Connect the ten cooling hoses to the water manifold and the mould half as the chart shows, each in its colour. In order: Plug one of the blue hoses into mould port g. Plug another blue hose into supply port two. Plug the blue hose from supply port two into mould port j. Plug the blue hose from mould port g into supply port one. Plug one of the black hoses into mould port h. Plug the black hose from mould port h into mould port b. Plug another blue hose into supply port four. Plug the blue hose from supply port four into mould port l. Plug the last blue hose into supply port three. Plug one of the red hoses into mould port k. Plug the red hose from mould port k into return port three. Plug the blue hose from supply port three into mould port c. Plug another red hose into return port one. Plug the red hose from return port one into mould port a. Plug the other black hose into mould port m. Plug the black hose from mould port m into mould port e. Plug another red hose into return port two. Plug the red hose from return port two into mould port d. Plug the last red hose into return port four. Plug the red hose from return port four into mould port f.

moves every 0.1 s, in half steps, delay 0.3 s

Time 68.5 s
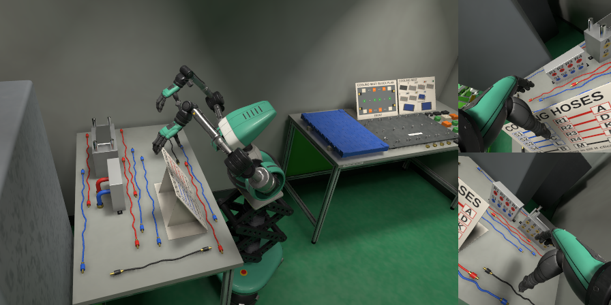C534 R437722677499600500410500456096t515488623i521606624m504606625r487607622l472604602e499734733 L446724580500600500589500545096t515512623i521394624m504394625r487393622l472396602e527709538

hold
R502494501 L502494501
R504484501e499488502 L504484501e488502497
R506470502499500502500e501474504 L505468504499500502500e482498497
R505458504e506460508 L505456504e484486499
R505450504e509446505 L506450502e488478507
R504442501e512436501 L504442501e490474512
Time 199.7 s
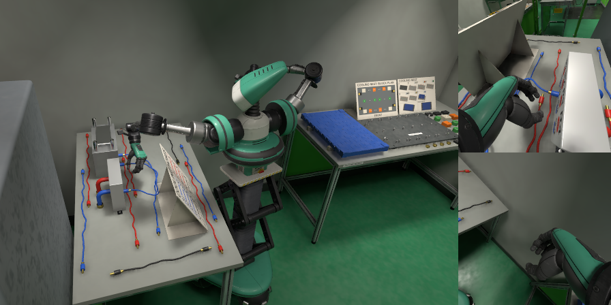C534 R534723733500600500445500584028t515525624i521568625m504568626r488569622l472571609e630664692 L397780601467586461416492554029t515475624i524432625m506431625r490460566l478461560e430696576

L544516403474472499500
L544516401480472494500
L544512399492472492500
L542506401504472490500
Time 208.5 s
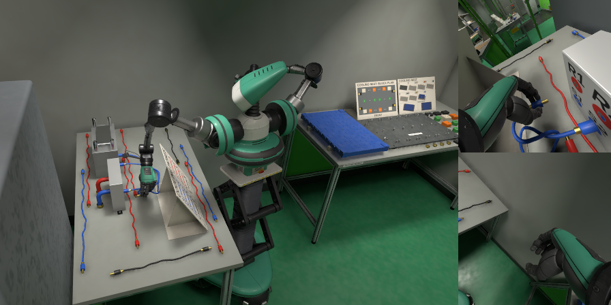C534 R534723733500600501445500584028t515525624i521568625m504568626r488569622l472571609e630664692 L414792577484598489466505594014t516467624i523438625m507438624r490457556l478458551e439677572

hold
hold
L484504494498498508500
L468510491496498516500
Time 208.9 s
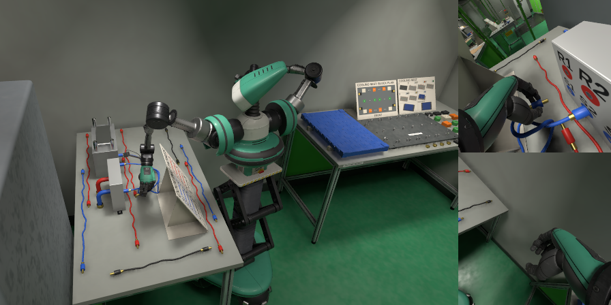C534 R534723733500600501445500584028t515525624i521568625m504568626r488569622l472571609e630664692 L413793579483598489469505595014t517467624i523438626m507438625r490457556l478458551e439678572

L454514487493498522500
L448514485493496524500
L454510487494498516500
L468504491496498508500
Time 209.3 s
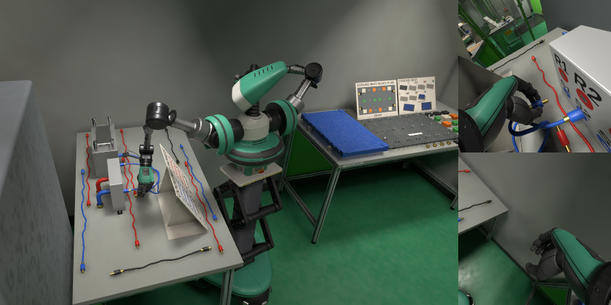C534 R534723733500600501445500584028t515525624i521568625m504568626r488569622l472571609e630664692 L408795577477596487468505595014t516467624i523438626m507438625r490457556l478458551e437681573

L480500494
L488498496500500502500
hold
Lt503488496i499506498m499507497
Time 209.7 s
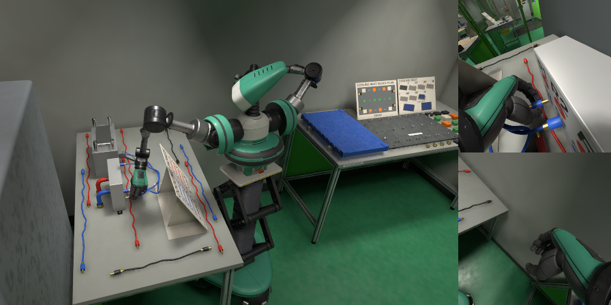C534 R534723733500600501445500584028t515525624i521568625m504568626r488569622l472571609e630664692 L399797575467593483466505594014t516466624i523438626m507437625r490457556l478458551e435684573

Lt503487495i499507497m499508496
Lt504485494i499508497m499509496
L498500500t504485495
L510500504m500508497
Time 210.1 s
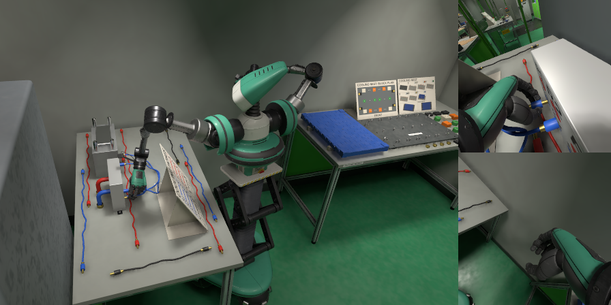C534 R534723733500600500445500584028t515525624i521568625m504568626r488569622l472571609e630664692 L399796575467593483466505594014t515466624i523439625m506437625r490457556l478458551e435684573

L524500509
L544500515t503488496i499506498m500507498
L552498519t502490497i499505498m500505498
L538498513
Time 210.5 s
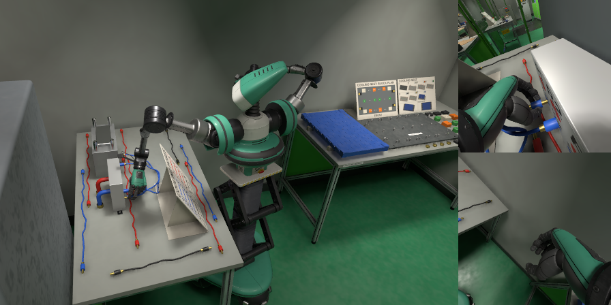C534 R534723733500600501445500584028t515525624i521568625m504568626r488569622l472571609e630664692 L400796575467593484466505594013t516466623i523439625m506438624r490457556l478458551e435684573

Lm500506498
Lt501490497m500505498
Lt500490497i500506498
hold
